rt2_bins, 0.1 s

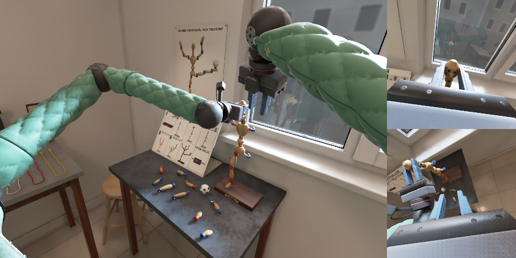R 726 -177 474, 39 16 -91, -8 -97 -21, 29. L 867 -47 420, 100 3 -7, 3 -100 0, 30. Camera 216 -413 630, 66 63 -39, 70 -72 2

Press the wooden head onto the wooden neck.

0 128 128 128 128 128 128 187 132 127 129 128 124 127 255
